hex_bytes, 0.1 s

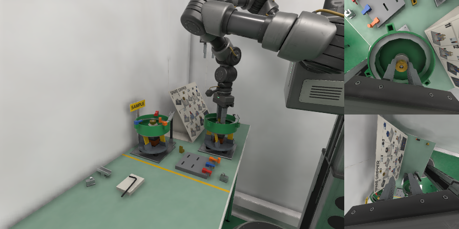R 213 -1 1062, 0 100 0, 100 0 -1, 36. L 237 284 784, 0 100 0, -24 0 97, 29. Base. Camera 442, 0 32 95, 100 -1 0

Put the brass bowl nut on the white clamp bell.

800800800800800800AC58007FF8007F5802AAFFFF800800800
